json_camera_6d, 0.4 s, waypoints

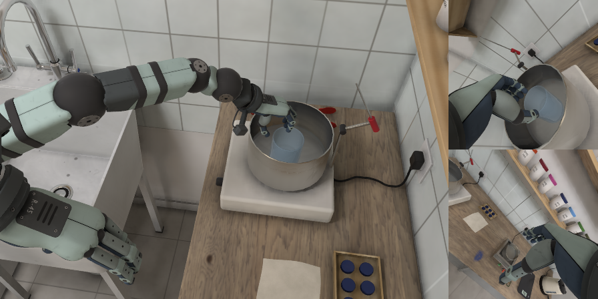R -149 115 459, 1 63 78, 99 11 -10, 81, tips 13 -10 103, 18 89 104, 3 90 105, -11 90 102. L 127 -46 976, 16 59 79, -96 28 -2, 38, tips 12 -14 104, 17 -65 105, 3 -64 105, -11 -65 102. Camera 958, -1 -63 -78
{"right": {"position": [-0.149, 0.115, 0.459], "rotation": [0.149, -0.771, 0.620, 0.989, 0.112, -0.099], "gripper": 0.081, "thumb": [0.013, -0.010, 0.103], "index": [0.018, 0.089, 0.104], "middle": [0.003, 0.090, 0.105], "ring": [-0.011, 0.090, 0.102]}, "left": {"position": [0.127, -0.046, 0.976], "rotation": [0.230, 0.756, -0.613, -0.960, 0.280, -0.016], "gripper": 0.038, "thumb": [0.012, -0.014, 0.104], "index": [0.017, -0.065, 0.105], "middle": [0.003, -0.064, 0.105], "ring": [-0.011, -0.065, 0.102]}}

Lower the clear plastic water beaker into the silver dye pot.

{"right": {"position": [-0.149, 0.115, 0.459], "rotation": [0.149, -0.771, 0.619, 0.989, 0.111, -0.099], "gripper": 0.081, "thumb": [0.013, -0.010, 0.103], "index": [0.018, 0.089, 0.104], "middle": [0.003, 0.090, 0.105], "ring": [-0.011, 0.090, 0.102]}, "left": {"position": [0.127, -0.066, 0.952], "rotation": [0.231, 0.756, -0.612, -0.960, 0.278, -0.019], "gripper": 0.038, "thumb": [0.012, -0.014, 0.105], "index": [0.017, -0.065, 0.105], "middle": [0.003, -0.065, 0.105], "ring": [-0.011, -0.066, 0.102]}}
